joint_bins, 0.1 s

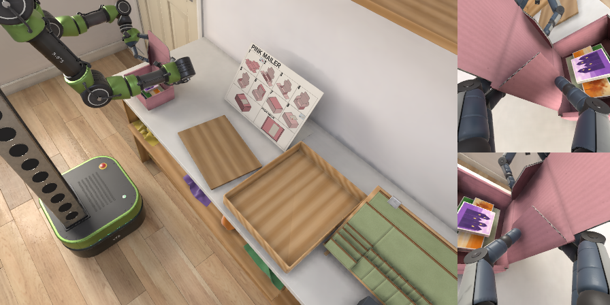R joints 8 12 77 42 -106 -41, 562 -90 160, 36 86 -37, 75 -2 66, 37, tips 0 -28 144, 12 28 146, -12 25 146. L joints 3 14 75 42 -105 -41, 563 54 159, 31 -88 -37, -74 2 -67, 59, tips 0 41 146, 12 -38 147, -12 -32 147. Torso joints 731. Base. Camera 9 -1153 1089, 40 45 -80, 77 -63 4

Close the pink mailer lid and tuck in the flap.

128 128 128 128 128 128 46 128 129 128 128 126 127 128 127 128 128 128 128 128 128 128 117 128 128 128 128 128 128 128 129 128 128 128 128 128
